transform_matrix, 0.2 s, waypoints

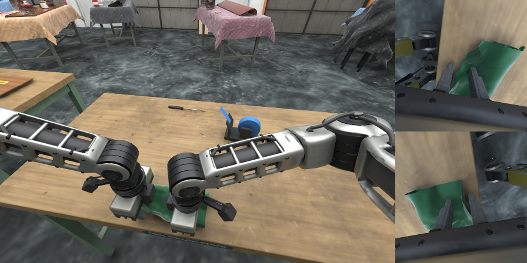R 284 32 864, 0 0 -100, -99 13 0, 29. L 307 158 864, 0 0 -100, 99 -12 0, 29. Base. Camera 123 4 1323, 73 3 -68, 5 -100 0
right matrix: -0.128 -0.992 0.003 0.284 -0.992 0.128 0.004 0.032 -0.004 -0.002 -1.000 0.864; gripper: 0.029
left matrix: 0.120 0.993 -0.004 0.307 0.993 -0.120 -0.005 0.158 -0.005 -0.003 -1.000 0.864; gripper: 0.029
base: 0.000 0.000 0.000

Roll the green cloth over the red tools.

right matrix: -0.128 -0.992 0.003 0.282 -0.992 0.128 0.004 0.031 -0.004 -0.002 -1.000 0.864; gripper: 0.026
left matrix: 0.120 0.993 -0.004 0.306 0.993 -0.120 -0.005 0.158 -0.005 -0.003 -1.000 0.864; gripper: 0.026
